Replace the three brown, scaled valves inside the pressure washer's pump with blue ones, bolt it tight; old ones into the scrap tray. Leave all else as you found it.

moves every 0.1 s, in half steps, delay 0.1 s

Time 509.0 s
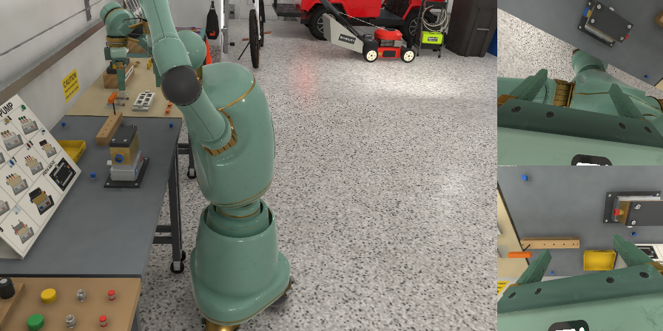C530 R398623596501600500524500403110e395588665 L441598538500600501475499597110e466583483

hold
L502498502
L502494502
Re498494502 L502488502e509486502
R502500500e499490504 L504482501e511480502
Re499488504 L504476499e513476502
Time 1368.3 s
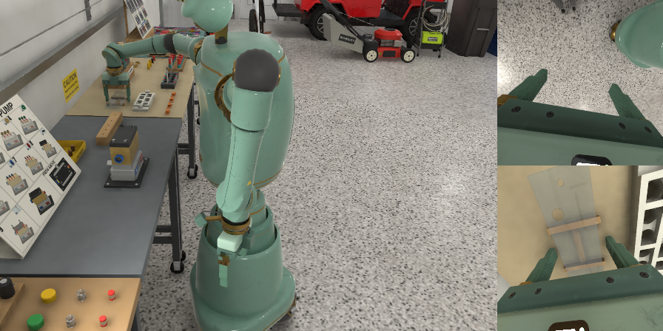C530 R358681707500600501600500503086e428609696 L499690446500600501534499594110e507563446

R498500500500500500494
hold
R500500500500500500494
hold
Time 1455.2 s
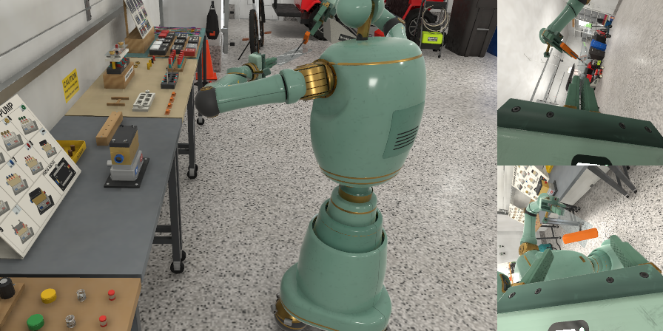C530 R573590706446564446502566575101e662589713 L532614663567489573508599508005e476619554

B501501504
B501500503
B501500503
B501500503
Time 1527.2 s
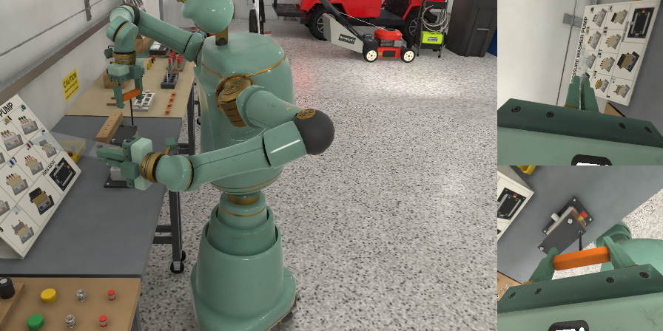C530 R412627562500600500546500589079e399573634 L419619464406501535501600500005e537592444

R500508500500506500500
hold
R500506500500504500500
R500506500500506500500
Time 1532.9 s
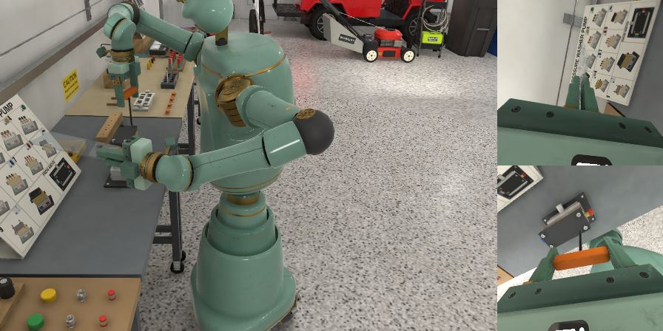C530 R413624557501600500523499597079e400571630 L419619464406501535501600500005e537592444

R503498449498476500500
R502500447498476500500
R502502445500476500500
R502504445500476500500
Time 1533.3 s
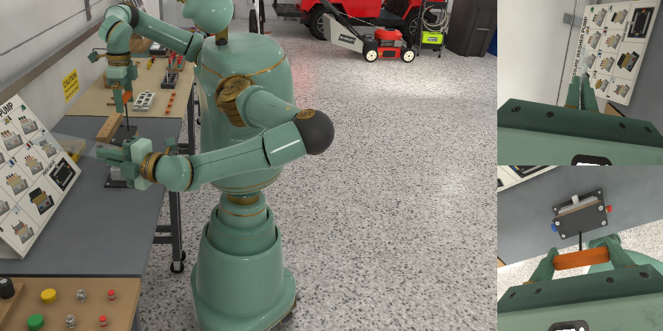C530 R413624545501600500504500600079e401570619 L419619464406501535501600500005e537592444

R503506451498476500500
R499504464498482498500
R500500478498490500500
R500500492498496500500
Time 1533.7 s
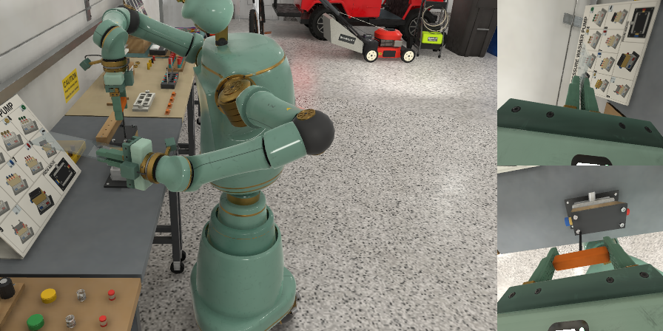C530 R413625535502600500489500599079e403571608 L419620464406501535501600500005e537592444

hold
hold
R502498500
hold
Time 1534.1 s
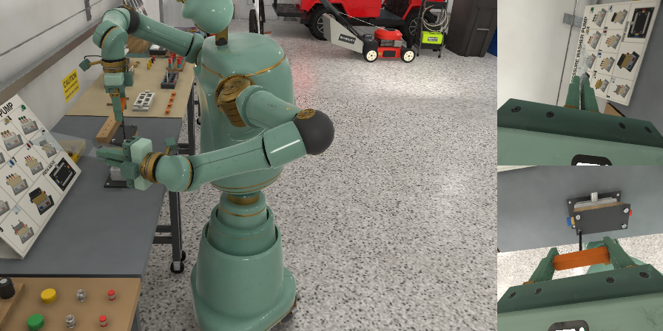C530 R413625535502600499488501599079e403571607 L419620464406501535501600500005e537592444

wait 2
R502500502
R504500499
hold
R502500500
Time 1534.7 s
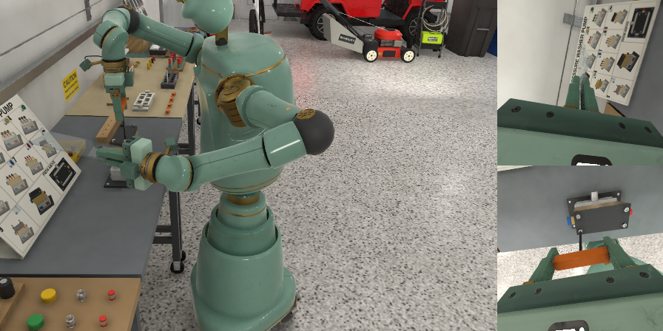C530 R413625535502600499488501599079e403571607 L419620464406501535501600500005e537592444

R500502502
R500504502
R500506502
R500506502
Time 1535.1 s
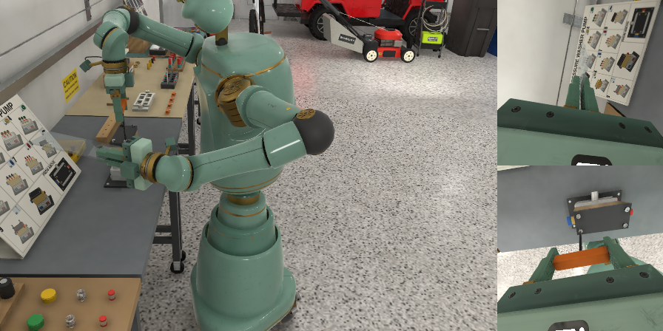C530 R413625535502600499488501599079e403572607 L419620464406501535501600500005e537592444

R500504502
R500506502
hold
hold
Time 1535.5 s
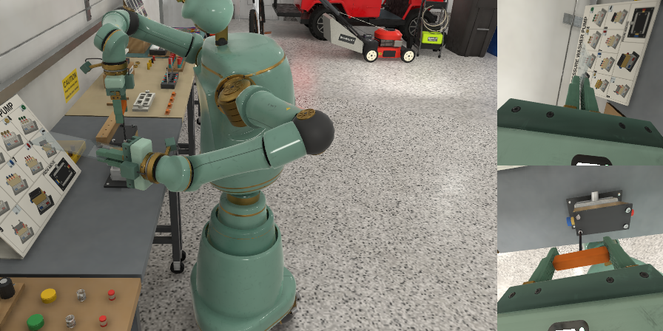C530 R413627535502600499488501599079e403572607 L419619464406501535501600500005e537592444

R502502500502502500500
R502504500502506500500
R502506502500508500500
R502506502500508500500
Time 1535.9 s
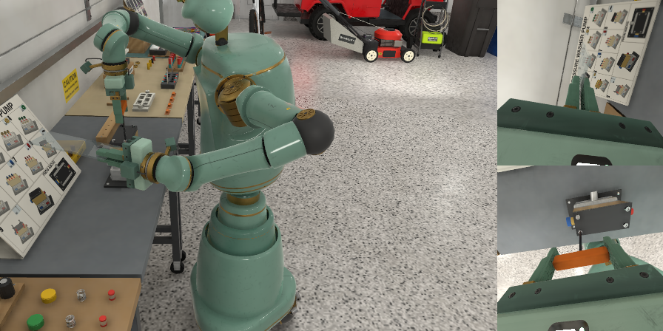C530 R413627535501600500491500600079e403572607 L419619464406501535501600500005e537592444

R500506502500510498500
R500506502500510498500
R502506502500510500500
R502506500502510500500
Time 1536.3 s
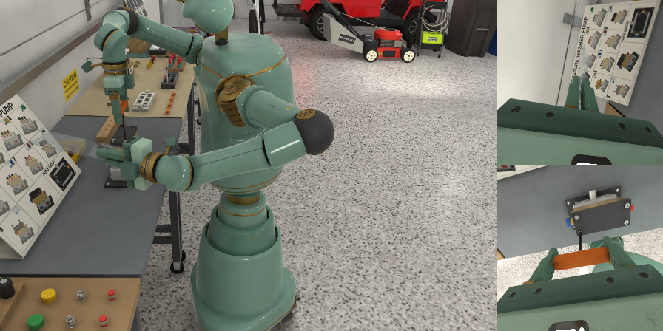C530 R413627535502600499497501600079e402572607 L419620464406501535501600500005e537592444

R502506500502510500500
R500506502500508498500
R500508502500508498500
R502506502500510500500
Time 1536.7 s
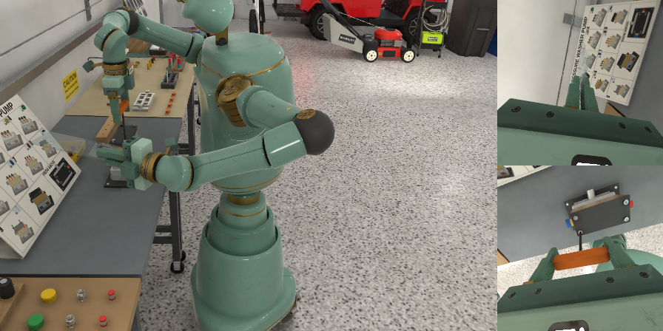C530 R413627535502600499504501600079e402572607 L419619464406501535501600500005e537592444

R502506500502510500500
R502506500502510500500
R500506502500510498500
R500508502500510498500
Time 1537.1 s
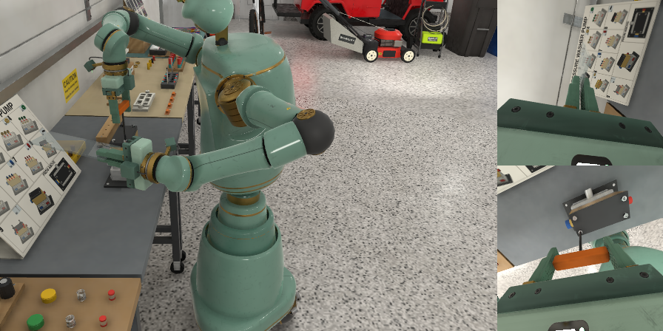C530 R413627535501600500511500599079e402572607 L419620464406501535501600500005e537592444

R502506502500510500500
R502506502500510500500
R502506502500510500500
hold
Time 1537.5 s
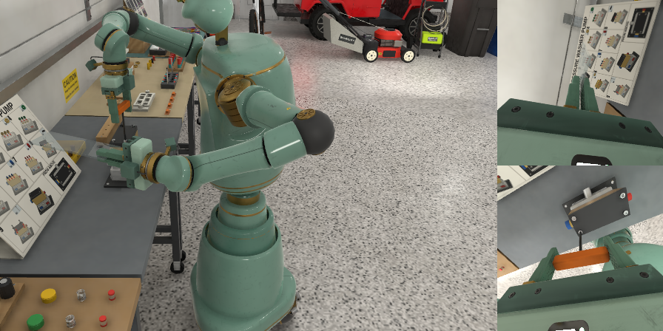C530 R413627535501600499517501599079e402573607 L419620464406501535501600500005e537592444

R500508500502506498500
hold
R502506502500504500500
R502506502500506500500
